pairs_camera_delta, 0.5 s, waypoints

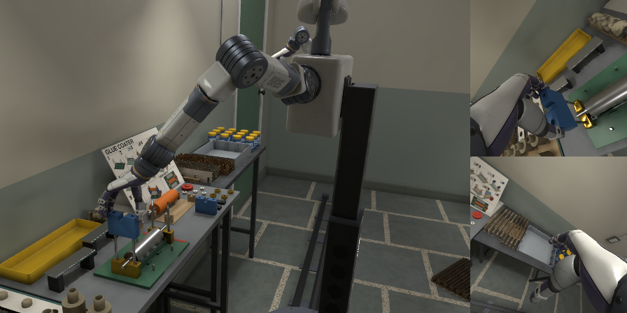R 202 -394 1882, -4 95 30, -91 -15 38, 96, tips 15 -12 123, 21 106 124, 4 106 125, -13 107 122, -28 104 102. L -313 164 1088, -8 99 15, 95 12 -29, 82, tips 15 0 125, 20 -97 126, 4 -97 125, -12 -92 122, -28 -93 107. Base. Camera 701, 4 -95 -30

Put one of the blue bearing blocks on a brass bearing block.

R: position x=+1 y=+0 z=+0 rotation rx=+0.1 ry=-0.1 rz=+0.3 | L: position x=+0 y=+12 z=+4 rotation rx=-0.7 ry=-0.2 rz=+0.6 grip=-15 thumb thumb_x=+1 thumb_y=-32 thumb_z=-1 index index_x=-1 index_y=+20 index_z=+1 middle middle_x=+0 middle_y=+14 middle_z=+0 ring ring_x=+0 ring_y=+0 ring_z=+0 little little_x=+0 little_y=-1 little_z=+0 | base forward=+0 left=+1 turn_left=+0.0
